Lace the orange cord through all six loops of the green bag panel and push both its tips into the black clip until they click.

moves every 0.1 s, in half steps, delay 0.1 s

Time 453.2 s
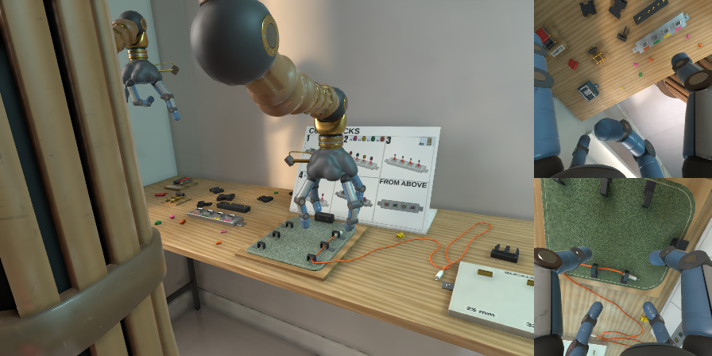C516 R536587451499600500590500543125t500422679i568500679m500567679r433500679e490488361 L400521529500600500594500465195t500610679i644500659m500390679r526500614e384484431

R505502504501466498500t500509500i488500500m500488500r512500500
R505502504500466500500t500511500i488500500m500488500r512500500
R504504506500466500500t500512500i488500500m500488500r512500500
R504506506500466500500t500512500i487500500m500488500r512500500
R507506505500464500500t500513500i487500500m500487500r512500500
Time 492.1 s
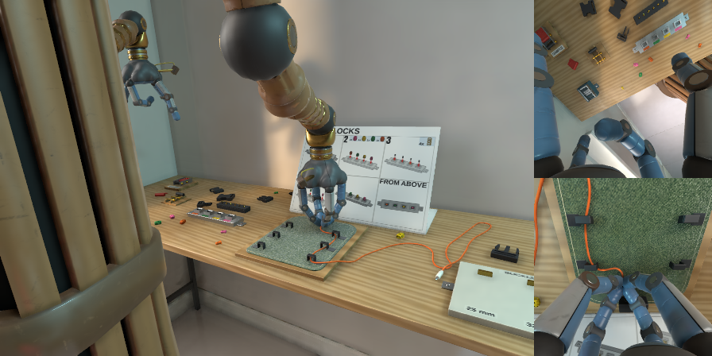C516 R531597467500600500483500598004t500488677i511499676m500512677r488499676e497487375 L400521529500600500594500465195t500610679i644500659m500390679r526500614e384484431

R495500502
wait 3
R499500497
hold
R501502498
R500504500
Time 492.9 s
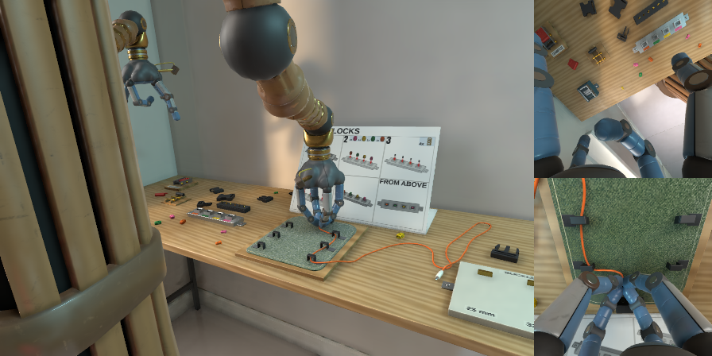C516 R530597467500600500483500598004t500488677i511499676m500512677r488499676e497487376 L400521529500600500594500465195t500610679i644500659m500390679r526500614e384484431

R500504500
R502504501
hold
R501500498
hold
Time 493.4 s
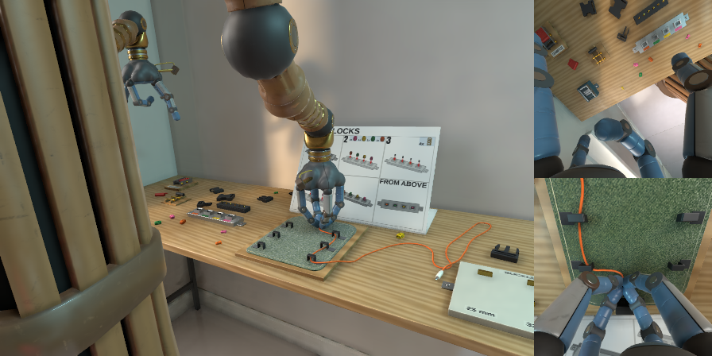C516 R530598468499600500483500598004t500488677i511499676m500512677r488499676e498487377 L400521529500600500594500465195t500610679i644500659m500390679r526500614e384484431

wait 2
Rt500502499i496500498m500497498r504500498
Rt500499500i499500500m500499500r501500500
Ri501500500m500501500r499500500
Rt500496501i504500501m500504501r496500501
Rt500495501i506501501m500505501r495500501
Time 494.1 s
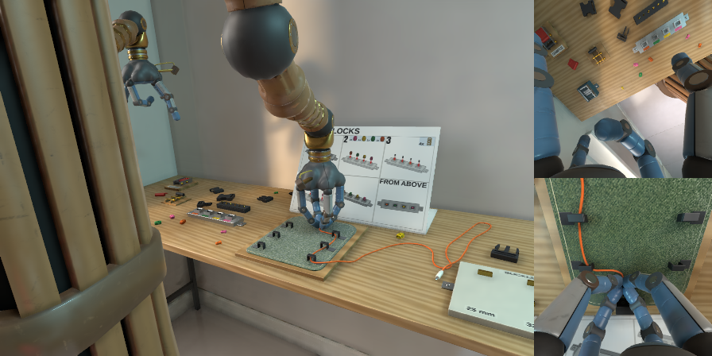C516 R530598468500600500483500598007t500487677i512499677m500513677r487499677e498487377 L400521529500600500594500465195t500610679i644500659m500390679r526500614e384484431

Rm500505501r495500501
Rt500497501i504500501
Ri502500501m500502501r498500501
hold
Rm499502501
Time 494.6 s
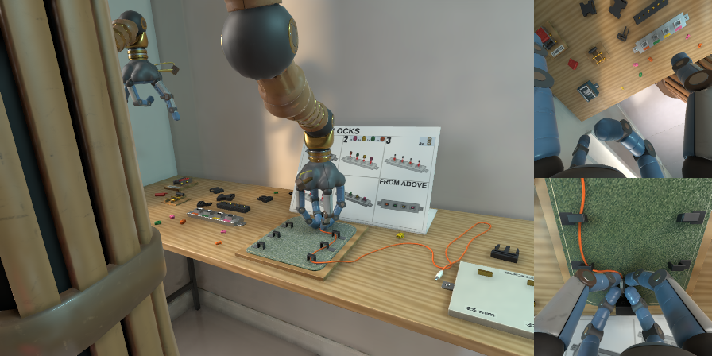C516 R530598468500600500483500598017t500481679i518500678m500518678r482499678e498487377 L400521529500600500594500465195t500610679i644500659m500390679r526500614e384484431

hold
Rm499502501
hold
hold
Rm499503501
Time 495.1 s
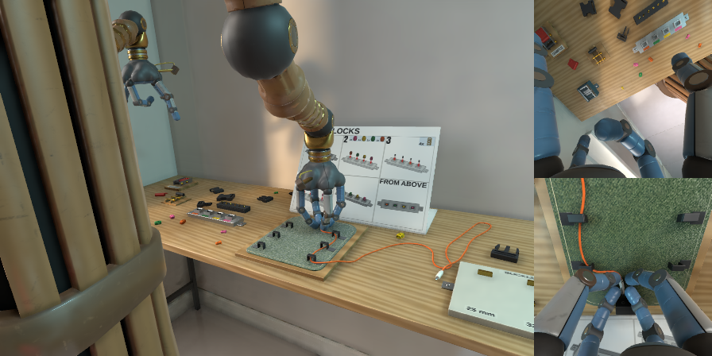C516 R530598468500600500483500598018t500481679i519500679m500518679r481499679e498487377 L400521528500600500594500465195t500610679i644500659m500390679r526500614e384484431

hold
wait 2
R500500500
hold
hold
R499500497
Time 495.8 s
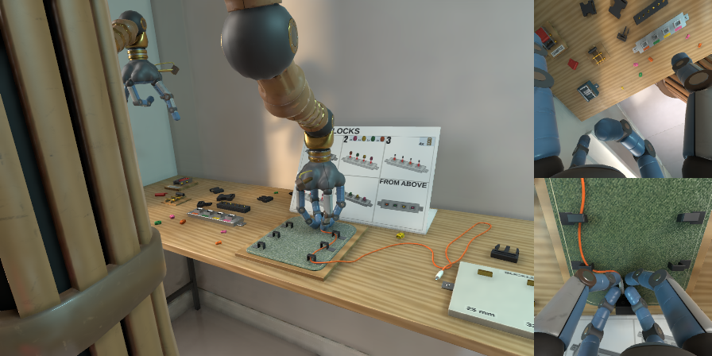C516 R530598468500600500483500598018t500481679i519500679m500518678r481499679e498487377 L400521528500600500594500465195t500610679i644500659m500390679r526500614e384484431

R498500495m499504502
R497500492
R495500491
R495498491
R497500492
